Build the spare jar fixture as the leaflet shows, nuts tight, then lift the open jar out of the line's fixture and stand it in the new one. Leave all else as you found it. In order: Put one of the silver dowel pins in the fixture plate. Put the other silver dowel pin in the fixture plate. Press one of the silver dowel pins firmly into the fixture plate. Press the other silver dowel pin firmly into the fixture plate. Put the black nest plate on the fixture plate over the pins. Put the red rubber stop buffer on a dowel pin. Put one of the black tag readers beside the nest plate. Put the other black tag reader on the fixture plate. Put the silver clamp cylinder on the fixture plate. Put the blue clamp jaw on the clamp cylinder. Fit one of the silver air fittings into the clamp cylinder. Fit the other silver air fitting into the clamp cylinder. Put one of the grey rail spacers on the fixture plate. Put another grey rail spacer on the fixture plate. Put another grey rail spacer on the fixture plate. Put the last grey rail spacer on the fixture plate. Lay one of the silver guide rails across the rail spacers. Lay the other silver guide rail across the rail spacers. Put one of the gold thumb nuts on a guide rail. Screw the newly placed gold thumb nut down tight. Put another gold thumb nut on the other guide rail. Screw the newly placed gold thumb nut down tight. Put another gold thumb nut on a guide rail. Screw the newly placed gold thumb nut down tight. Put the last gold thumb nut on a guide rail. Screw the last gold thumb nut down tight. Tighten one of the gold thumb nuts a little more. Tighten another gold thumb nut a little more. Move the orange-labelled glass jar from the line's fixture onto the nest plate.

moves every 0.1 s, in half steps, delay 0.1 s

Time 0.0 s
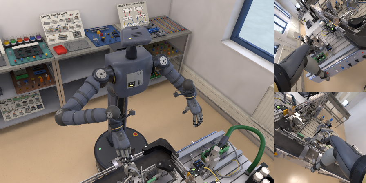C541 R503745416500600500550500413096t515488623i521606624m504606625r487607622l472604602e419730455 L604754487500600500450500587096t515512623i521394624m504394625r487393622l472396602e619763558

hold
B498500500
B492500500
B484500500
B475500500
B468500501
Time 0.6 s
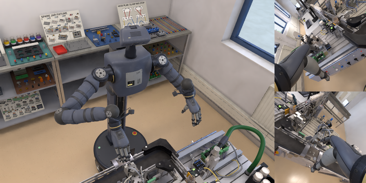C541 R500746421500600501550501413096t515488623i521606624m504606625r487607622l472604602e416730461 L601755492500600500450499587096t515512623i521394624m504394625r487393622l472396602e616763563

B461500501
B454500501
B448500501
B444500501
B439500501
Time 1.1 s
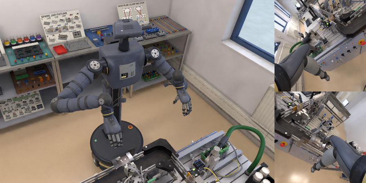C541 R487746444500600500550500414096t515488623i521606624m504606625r487607622l472604602e403730483 L588754516500600500450500586096t515512623i521394624m504394625r487393622l472396602e603763587

B435500501
B433500501
B431500501
B430500501
B431500501
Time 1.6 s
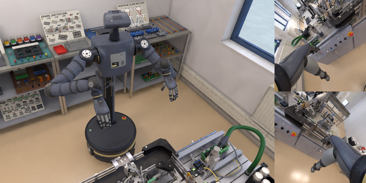C541 R469745477500600500551500414096t515488623i521606624m504606625r487607622l472604602e385730516 L569754549500600500449500586096t515512623i521394624m504394625r487393622l472396602e584763620

B433500501
B435500501
B437500501
B441500501
B447500500
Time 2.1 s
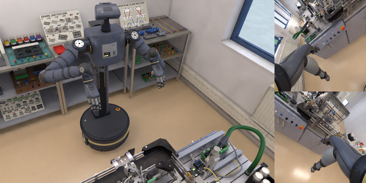C541 R451745508500600500551500414096t515488623i521606624m504606625r487607622l472604602e367730546 L551754580500600500449500586096t515512623i521394624m504394625r487393622l472396602e566763651

B453500500
B459500501
B465500501
B472500500
B481500500
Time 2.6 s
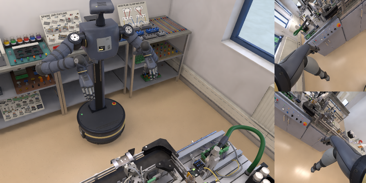C541 R441745527500600500551500414096t515488623i521606624m504606625r487607622l472604602e356730565 L541754599500600500449500586096t515512623i521394624m504394625r487393622l472396602e556763670

B489500500
hold
B500500502
B501500506
B500500510
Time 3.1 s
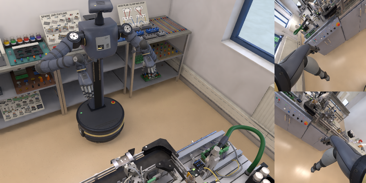C541 R441746529500600500552500414096t515488623i521606624m504606625r487607622l472604602e356730566 L540754601500600500448500586096t515512623i521394624m504394625r487393622l472396602e554763673

B500500514
B500500517
B500500520
B500500524
R502500501 L502500501 B500500528
